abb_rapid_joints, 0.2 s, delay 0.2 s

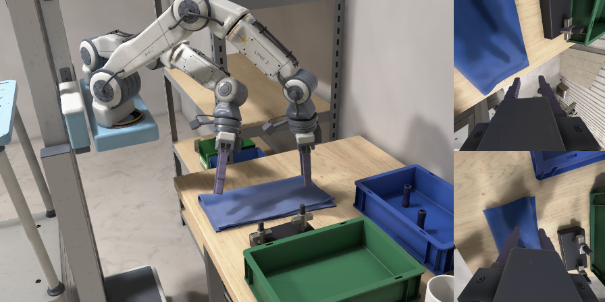R joints 42 46 86 7 45 -28, 676 -512 97, 9 3 -100, -32 -94 -6, 40. L joints -65 75 34 35 60 35, 456 -472 94, -35 -42 -84, -16 -85 50, 39. Torso joints 808. Camera 178 -1421 699, 27 85 -45, 94 -34 -6
T_ROB_R: MoveAbsJ [41.8,46.3,86.2,6.9,44.9,-27.5], vmax, fine, tool0;
T_ROB_R: g_MoveTo 39.8;
T_ROB_L: MoveAbsJ [-64.8,74.8,34.4,34.8,60.4,35.5], vmax, fine, tool0;
T_ROB_L: g_MoveTo 39.4;
Set_torso [807.8];

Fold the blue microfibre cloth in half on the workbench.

T_ROB_R: MoveAbsJ [44.9,43.5,90.1,4.1,49.0,-14.0], vmax, fine, tool0;
T_ROB_L: MoveAbsJ [-65.5,71.2,38.3,29.3,62.1,19.5], vmax, fine, tool0;
